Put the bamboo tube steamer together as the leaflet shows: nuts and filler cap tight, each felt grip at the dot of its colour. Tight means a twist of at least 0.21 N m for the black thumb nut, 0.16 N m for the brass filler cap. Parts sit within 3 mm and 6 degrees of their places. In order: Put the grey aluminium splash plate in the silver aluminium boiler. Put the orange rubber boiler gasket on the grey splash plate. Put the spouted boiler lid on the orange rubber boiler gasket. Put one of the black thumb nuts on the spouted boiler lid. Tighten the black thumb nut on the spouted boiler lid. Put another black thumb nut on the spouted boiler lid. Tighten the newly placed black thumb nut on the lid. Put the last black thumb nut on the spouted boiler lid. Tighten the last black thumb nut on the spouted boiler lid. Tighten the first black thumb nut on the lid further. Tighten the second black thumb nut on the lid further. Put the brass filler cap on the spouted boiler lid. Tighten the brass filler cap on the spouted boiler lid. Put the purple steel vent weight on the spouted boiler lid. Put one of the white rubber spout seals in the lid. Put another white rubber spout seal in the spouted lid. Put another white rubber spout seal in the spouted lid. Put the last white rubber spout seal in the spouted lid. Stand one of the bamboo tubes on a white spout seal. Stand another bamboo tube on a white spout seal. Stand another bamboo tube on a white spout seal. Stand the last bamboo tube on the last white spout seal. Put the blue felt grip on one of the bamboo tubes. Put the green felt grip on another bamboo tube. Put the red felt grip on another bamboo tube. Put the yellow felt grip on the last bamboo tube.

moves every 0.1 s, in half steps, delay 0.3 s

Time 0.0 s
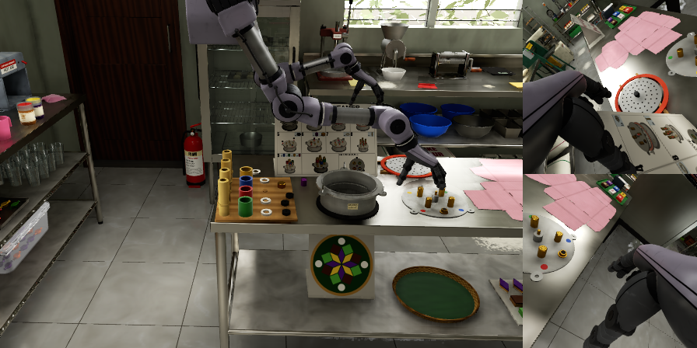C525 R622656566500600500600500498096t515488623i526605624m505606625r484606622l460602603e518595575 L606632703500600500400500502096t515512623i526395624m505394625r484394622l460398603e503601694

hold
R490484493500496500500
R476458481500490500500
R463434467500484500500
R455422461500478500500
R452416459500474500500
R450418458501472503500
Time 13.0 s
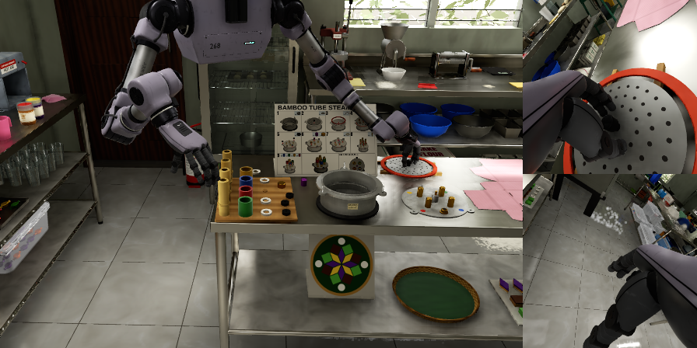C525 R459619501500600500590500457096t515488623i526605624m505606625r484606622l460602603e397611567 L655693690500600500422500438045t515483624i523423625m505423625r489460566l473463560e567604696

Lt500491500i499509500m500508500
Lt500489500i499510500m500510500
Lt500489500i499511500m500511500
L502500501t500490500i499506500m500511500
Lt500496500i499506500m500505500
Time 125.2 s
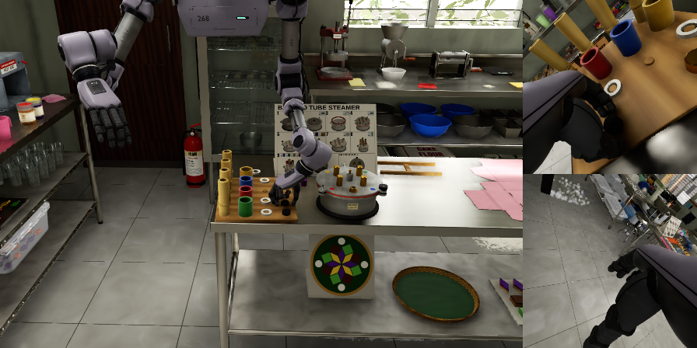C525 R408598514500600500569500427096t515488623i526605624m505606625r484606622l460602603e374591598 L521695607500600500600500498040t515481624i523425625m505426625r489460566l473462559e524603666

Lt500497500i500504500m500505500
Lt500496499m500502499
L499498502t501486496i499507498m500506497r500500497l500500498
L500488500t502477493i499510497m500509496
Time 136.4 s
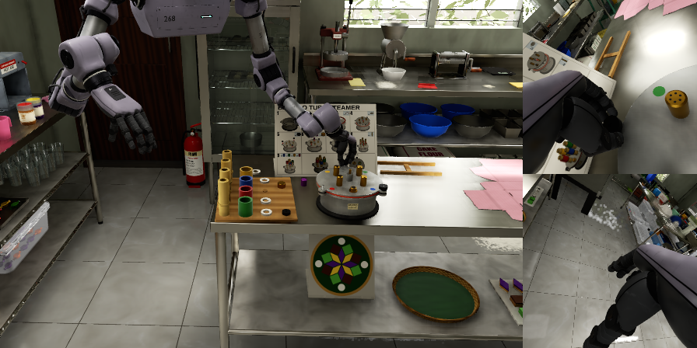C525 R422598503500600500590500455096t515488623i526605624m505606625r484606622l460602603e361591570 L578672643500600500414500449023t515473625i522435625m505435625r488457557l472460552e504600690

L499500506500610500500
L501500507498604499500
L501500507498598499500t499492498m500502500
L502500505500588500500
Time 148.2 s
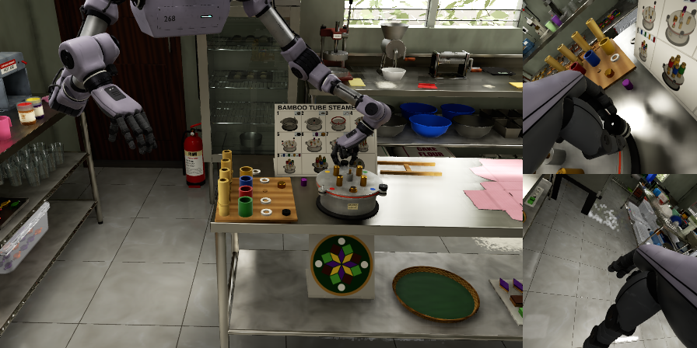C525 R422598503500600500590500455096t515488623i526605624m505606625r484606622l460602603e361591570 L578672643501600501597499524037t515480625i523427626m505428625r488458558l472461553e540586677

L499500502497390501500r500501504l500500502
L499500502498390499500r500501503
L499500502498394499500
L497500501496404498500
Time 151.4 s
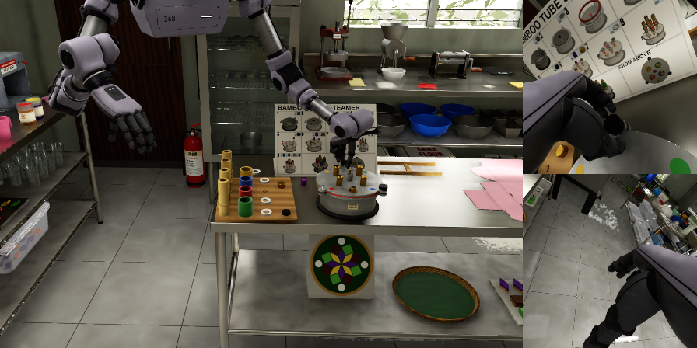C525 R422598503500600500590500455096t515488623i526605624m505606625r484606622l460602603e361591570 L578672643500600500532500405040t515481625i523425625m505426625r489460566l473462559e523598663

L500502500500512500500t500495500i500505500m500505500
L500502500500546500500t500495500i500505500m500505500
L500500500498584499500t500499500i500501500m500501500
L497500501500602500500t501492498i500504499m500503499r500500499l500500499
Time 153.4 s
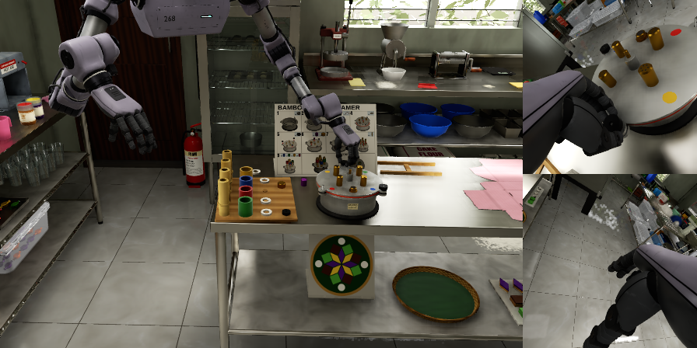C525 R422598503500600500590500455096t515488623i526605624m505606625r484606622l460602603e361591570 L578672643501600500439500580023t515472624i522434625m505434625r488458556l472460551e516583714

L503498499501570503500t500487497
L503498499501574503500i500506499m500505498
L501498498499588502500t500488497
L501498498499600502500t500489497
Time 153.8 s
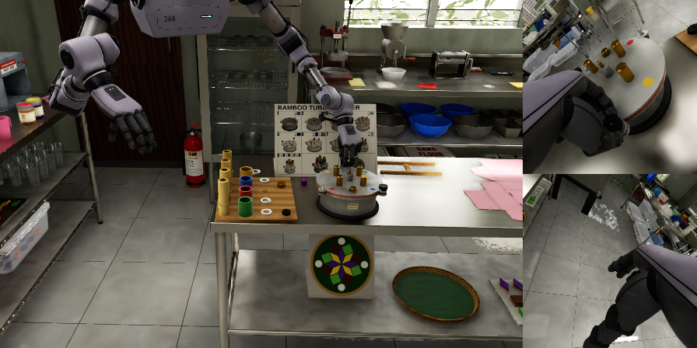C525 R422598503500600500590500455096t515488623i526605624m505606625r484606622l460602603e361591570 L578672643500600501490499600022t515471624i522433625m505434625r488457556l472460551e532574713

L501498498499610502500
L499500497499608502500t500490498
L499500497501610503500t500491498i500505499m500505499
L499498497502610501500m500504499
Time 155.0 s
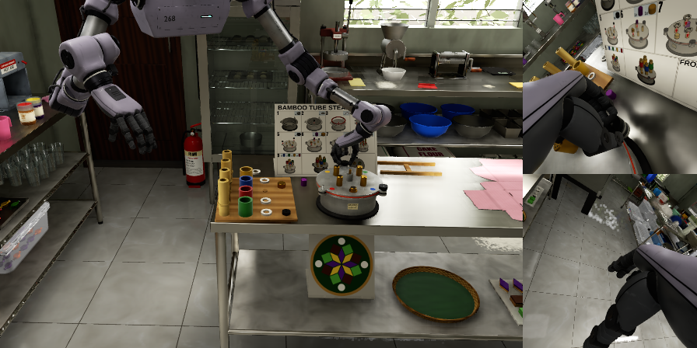C525 R422598503500600500590500455096t515488623i526605624m505606625r484606622l460602603e361591570 L578672643500600499591500458023t515472624i522434625m505435625r488457556l472460551e536591664

L498500499t500492498i500503499
L496500498500498500500t500498500i500501500m500501500
L496502498500496500500t500501500i500499500m500499500
L498500499500494500500t500501500
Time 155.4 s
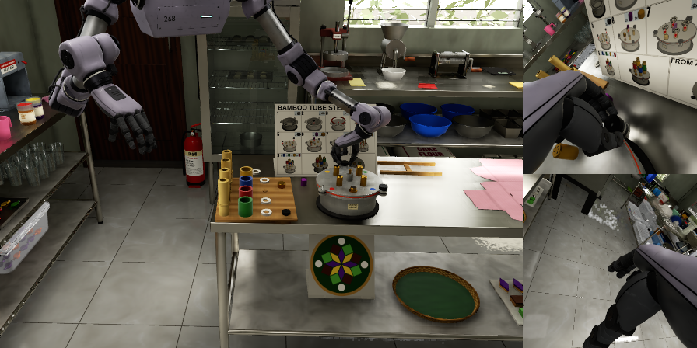C525 R423598503500600500590500455096t515488623i526605624m505606625r484606622l460602603e361591570 L578672643500600500590500456023t515472624i522434625m505435625r488457556l472460551e535591663

L498500499500486500500t500501500i500499500m500498500
L500500500500450500500i500499500m500498500
L500500500500414500500t500503500i500496500m500496500
L501500503500394500500t500507499i501493500m500494500r500501503l500501503
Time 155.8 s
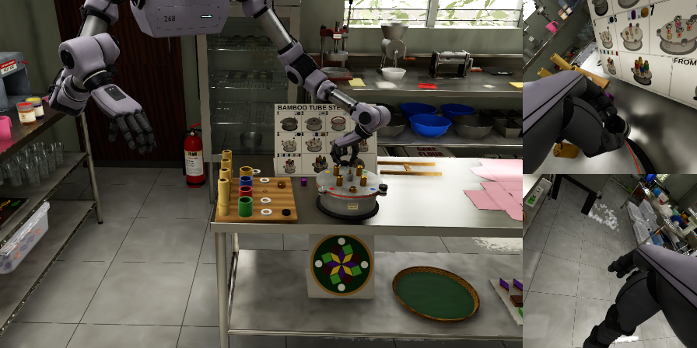C525 R422598503500600500590500455096t515488623i526605624m505606625r484606622l460602603e361591570 L578672643500600500592500461027t515475625i522432625m505434625r488457556l472460551e536591664

L500500504499392502500i500495500m500494500r500503506l500501504
L499500502497390501500t500503500i500497500r500502508l500501504
L502498501497390501500r500501506l500501504
L500498500497392501500r500500504l500501504
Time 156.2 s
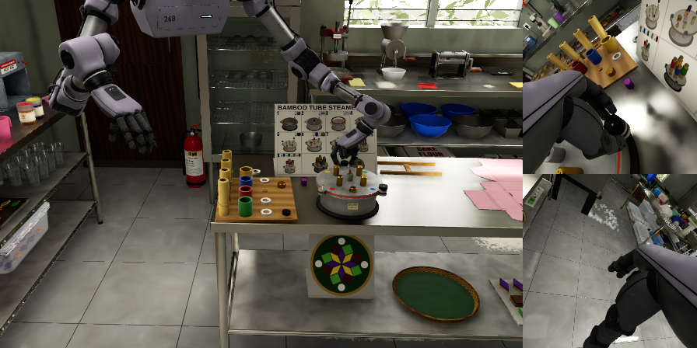C525 R422598503500600500590500455096t515488623i526605624m505606625r484606622l460602603e361591570 L578672643500600501596499528038t515480624i523427625m505428625r488459558l472460553e540586678

L500500500498392499500l500501504
L500500500498390499500r500500502l500501503
L499500502496394498500
L498500499496408498500
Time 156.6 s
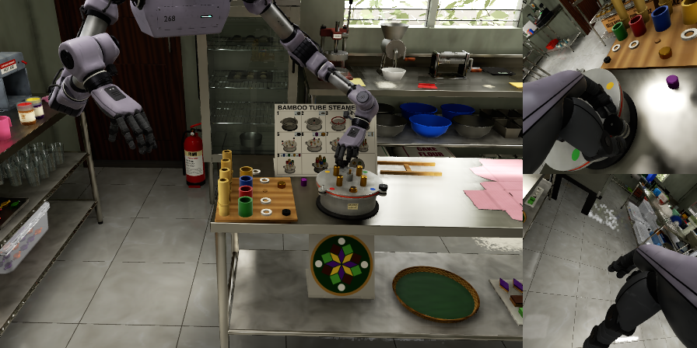C525 R422598503500600500590500455096t515488623i526605624m505606625r484606622l460602603e361591570 L578672643500600502557499582040t515481624i523426625m505426625r489460565l473462557e539580695

L496500498496424498500
L499498497496430498500
L499498497498432499500
L497500496499434497500
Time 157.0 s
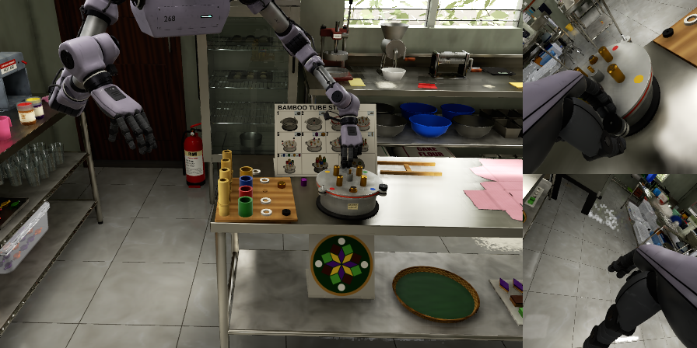C525 R422598503500600500590500455096t515488623i526605624m505606625r484606622l460602603e361591570 L578673643499600501485499599040t515481625i523426625m505426625r489460566l473462560e531575713

L497500496499432497500
L496500498499426497500
L501500498499418497500
L501500498499412497500
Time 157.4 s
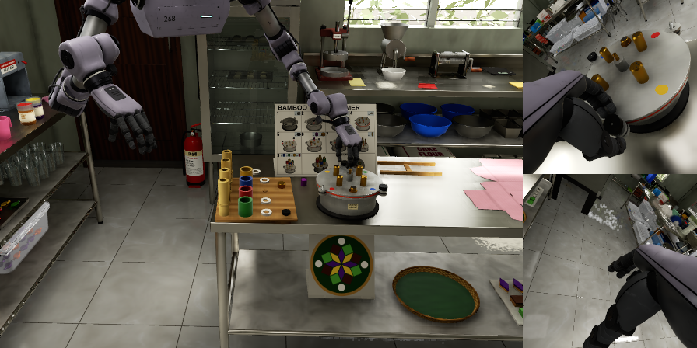C525 R422598503500600500590500455096t515488623i526605624m505606625r484606622l460602603e361591570 L578672643499600501441499580040t515481625i523426625m505426625r489460566l473462560e518582715

L501500498499404497500
L501500498502394496500
L500500496501390498500
L500498496501392498500
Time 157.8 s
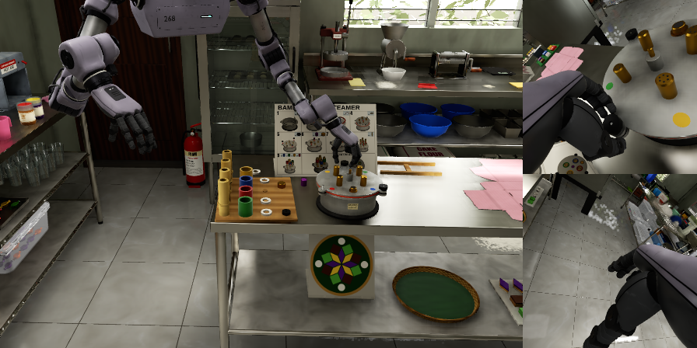C525 R422598503500600500590500455096t515488623i526605624m505606625r484606622l460602603e361591570 L578672643499600499405499530040t515481625i523426625m505426625r489460566l473462560e508590709

L502498501503392499500
L500498500503390499500
L501500498503392499500
L499500497502390501500
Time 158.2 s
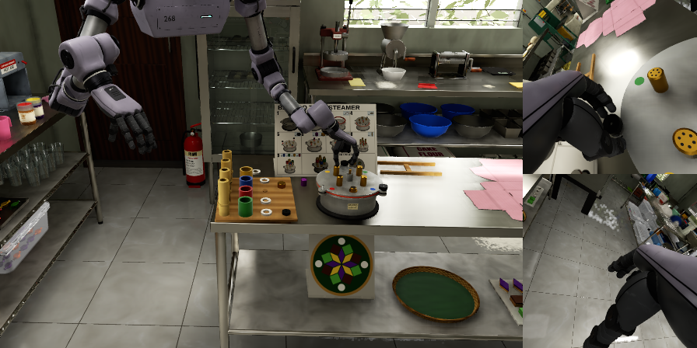C525 R422598503500600500590500455096t515488623i526605624m505606625r484606622l460602603e361591570 L578672643500600499411499454040t515481625i523426625m505426625r489460566l473462560e504600691

L501498498502392501500
L501496498504390502500
L501498498504392502500
L501498498502404501500
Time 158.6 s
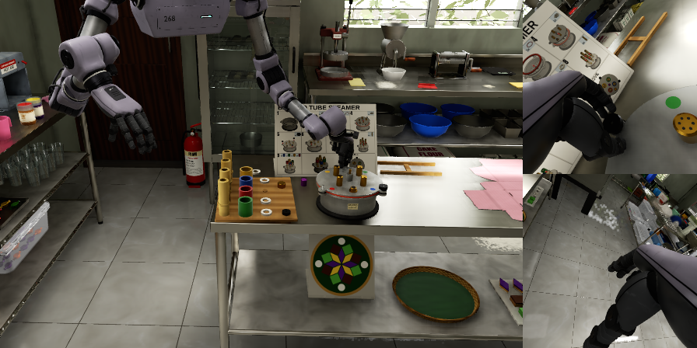C525 R422598503500600500590500455096t515488623i526605624m505606625r484606622l460602603e361591570 L577673643500600498460499408040t515481625i523426625m505426625r489460566l473462560e508602677

L502496501502442501500
hold
L497500501
hold
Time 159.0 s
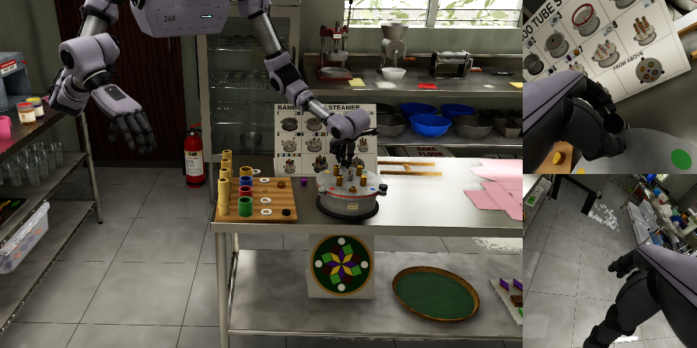C525 R423598503500600500590500455096t515488623i526605624m505606625r484606622l460602603e361591570 L578672643501600500531500405040t515481625i523426625m505426625r489460566l473462560e523598663

Lt500497500i500502500m500502500
L500500500500502500500t500495500i500504500m500505500
L500500500500504500500t500495500i500504500
L500500500500506500500t500495500i500504500m500504500
L500500500500518500500t500496500i500504500m500504500
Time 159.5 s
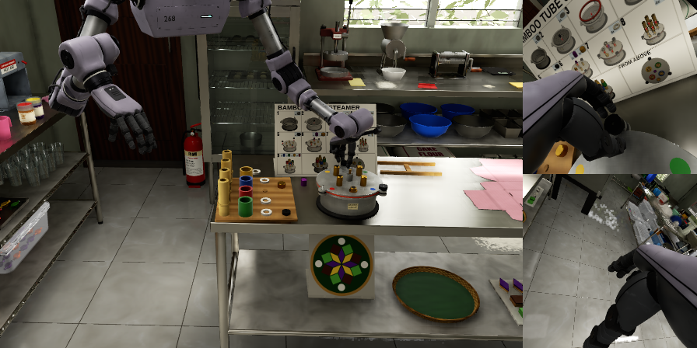C525 R422598503500600500590500455096t515488623i526605624m505606625r484606622l460602603e361591570 L578672643500600500532500405038t515479625i523427625m505427625r489460566l473462560e523598663

L500502500500556500500t500496500i500504500m500504500
L500502500500590500500t500498499i500501500m500501500
L497502501500604500500t500489497i500505499m500504499r500500498l500500498
L499500502500608500500t501480494i499509498m500507497r500500497
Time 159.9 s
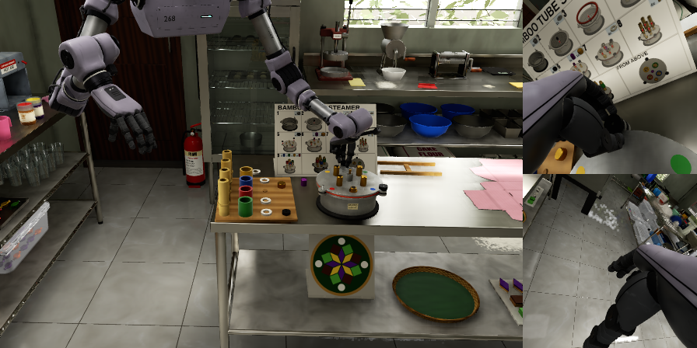C525 R423598503500600500590500455096t515488623i526605624m505606625r484606622l460602603e361591570 L578672643500600500521500402027t515474625i522432625m505433625r489460566l473462560e519599665

L499500502500608500500t501480493i499510497m500508496l500500497
L499500502498610499500t502481494i499511497m500508497r500500497
L502500501498610499500t501483495r500500497l500500498
L502498501498608499500i499510497l500500498
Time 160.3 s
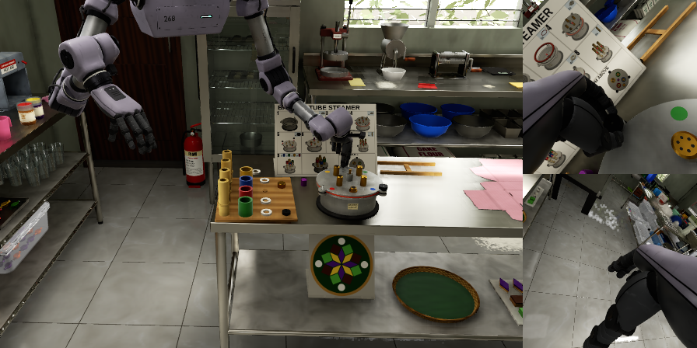C525 R422598503500600500590500455096t515488623i526605624m505606625r484606622l460602603e361591570 L578672643499600500450500414023t515471624i522433625m505434624r489460564l473462558e507602679

L502498501498608499500t501484495m500506498r500500497l500500498
L501500498498608499500t502485496i499509498l500500498
L501498498498610499500t502486496i499508498r500499497l500499498
L501498498497608501500r500499497l500499498
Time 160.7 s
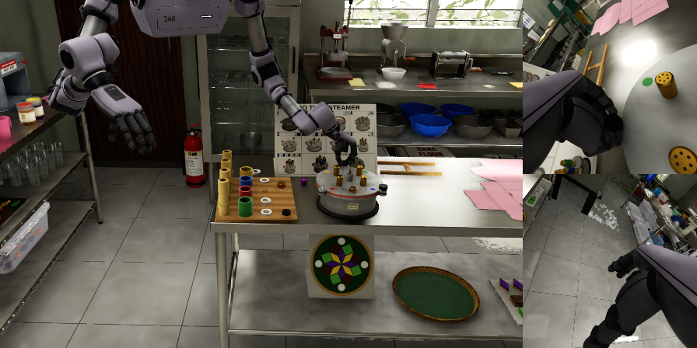C525 R422598503500600500590500455096t515488623i526605624m505606625r484606622l460602603e361591570 L578672643499600501406500465022t515471624i522433625m505435624r489460561l473462556e503599693

L499498497497594501500m500505498l500499498
L499498497496584500500t501487497m500505499r500499498l500499498
L499500497497578501500
L501500498499574502500r500499499l500499499
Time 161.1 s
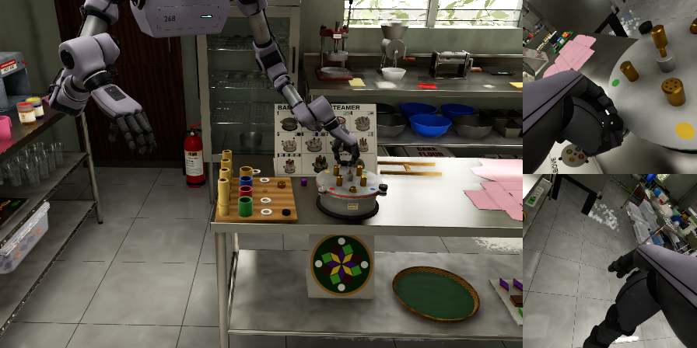C525 R423599503500600500590500455096t515488623i526605624m505606625r484606622l460602603e361591570 L578672643500600502413499549022t515471624i522433625m505435624r488459557l473461553e511587712

L499500497499570502500i499507499r500499500
L498500499499566502500t502488497i500505499m500503499
L498500499502568501500
L499500497502570501500t502490498m500502499
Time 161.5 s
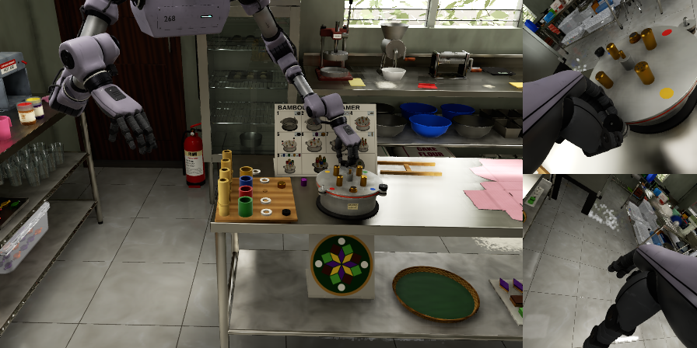C525 R423598503500600500590500455096t515488623i526605624m505606625r484606622l460602603e361591570 L578672643500600500451500587023t515472624i522434625m505435625r488458555l472460551e522579715

L499500497501574503500i500505499
L497500496501590503500t501491498
L496498498499602502500i500504499
L496500498500606504500t500491498
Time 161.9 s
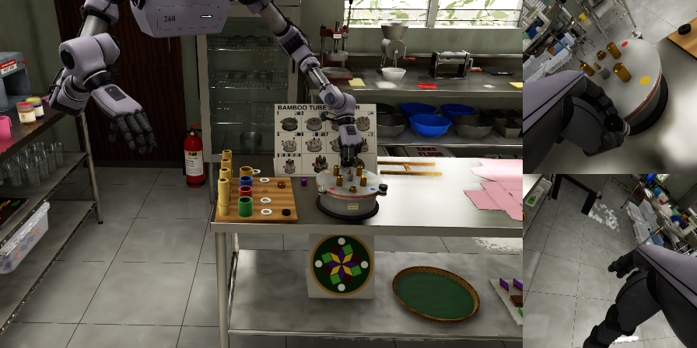C525 R422599503500600500590500455096t515488623i526605624m505606625r484606622l460602603e361591570 L578672643501600501491499600023t516472624i522433625m505435625r488457556l472460551e532575712

L498500499501610503500m500501500
L498500499503610504500t499490498
L498500499504610502500
L496500498504610502500
